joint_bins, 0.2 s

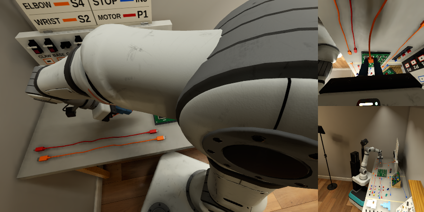R joints -86 14 105 -27 89 141, 185 373 106, 42 -44 -79, 73 68 1, 15. Torso joints 278. Base. Head 21 56. Camera -10 175 498, 52 20 -83, 36 -93 0

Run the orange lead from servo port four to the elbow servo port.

124 126 119 117 125 105 0 128 128 128 128 128 128
